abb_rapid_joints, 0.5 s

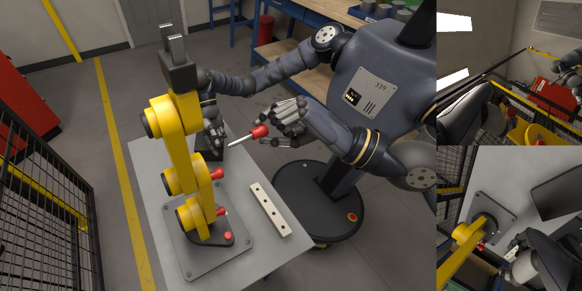R joints 48 27 -22 92 79 -97 134, 577 -96 214, 9 98 -17, 3 -17 -98, 25, tips 15 19 124, 15 75 125, 6 44 74, -10 40 66, -22 39 59. L joints 83 57 -62 118 72 -19 -4, 552 73 439, 72 -50 -48, -4 66 -75, 9, tips 15 -29 124, 15 -62 125, 6 -45 63, -11 -43 56, -22 -42 51. Torso joints 582. Camera 733 285 726, -25 -59 -77, -90 44 -4
T_ROB_R: MoveAbsJ [47.8,26.9,-22.0,92.0,79.3,-97.5,133.5], vmax, fine, tool0;
T_ROB_R: g_MoveTo 25.3;
T_ROB_R: Set_thumb [14.6,18.7,124.4];
T_ROB_R: Set_index [15.4,74.5,125.4];
T_ROB_R: Set_middle [6.2,43.5,73.9];
T_ROB_R: Set_ring [-10.0,39.9,65.8];
T_ROB_R: Set_little [-21.6,38.8,59.5];
T_ROB_L: MoveAbsJ [82.6,57.0,-61.7,118.2,71.8,-19.4,-3.8], vmax, fine, tool0;
T_ROB_L: g_MoveTo 9.2;
T_ROB_L: Set_thumb [15.4,-29.1,123.8];
T_ROB_L: Set_index [15.3,-61.9,125.1];
T_ROB_L: Set_middle [6.1,-44.6,62.5];
T_ROB_L: Set_ring [-10.5,-42.6,55.7];
T_ROB_L: Set_little [-22.1,-41.9,50.9];
Set_torso [582.2];

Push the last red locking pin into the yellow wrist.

T_ROB_R: MoveAbsJ [47.8,26.9,-22.0,92.1,79.3,-97.5,133.6], vmax, fine, tool0;
T_ROB_R: g_MoveTo 25.5;
T_ROB_R: Set_thumb [14.7,18.6,124.4];
T_ROB_R: Set_index [15.4,74.4,125.4];
T_ROB_R: Set_middle [6.7,44.3,73.3];
T_ROB_R: Set_ring [-10.1,39.8,65.8];
T_ROB_R: Set_little [-21.4,38.8,59.4];
T_ROB_L: MoveAbsJ [80.7,48.4,-53.8,111.6,61.8,-17.7,7.6], vmax, fine, tool0;
T_ROB_L: g_MoveTo 0.0;
T_ROB_L: Set_thumb [16.2,-43.5,119.4];
T_ROB_L: Set_index [17.5,-46.9,120.1];
T_ROB_L: Set_middle [6.0,-44.6,62.5];
T_ROB_L: Set_ring [-10.8,-42.8,55.3];
T_ROB_L: Set_little [-21.6,-41.8,50.8];
